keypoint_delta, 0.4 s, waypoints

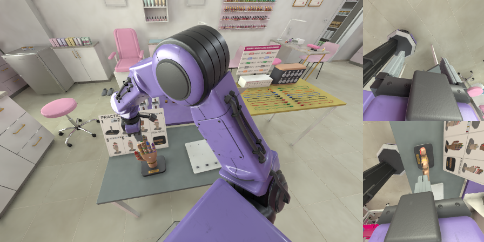R -202 473 359, 0 100 0, -22 0 98, 1. L -493 431 -190, 0 100 0, -75 0 66, 94. Head -42 45. Camera 801, 0 71 71, 100 0 0

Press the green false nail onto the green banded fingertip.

R501511500499499504500499495 L500500500500500500500500500
